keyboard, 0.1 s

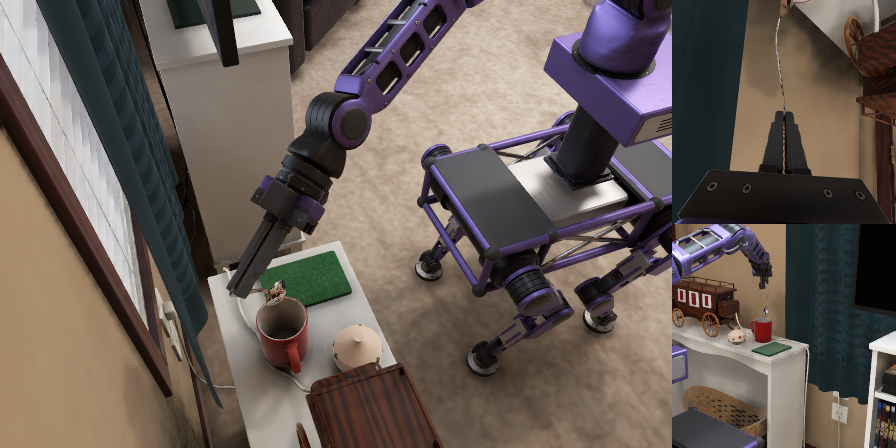R -117 567 376, -50 51 -70, 81 0 -58, 2. Camera 825, 0 76 64, 100 0 0

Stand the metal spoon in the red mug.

> d1 k1 x2
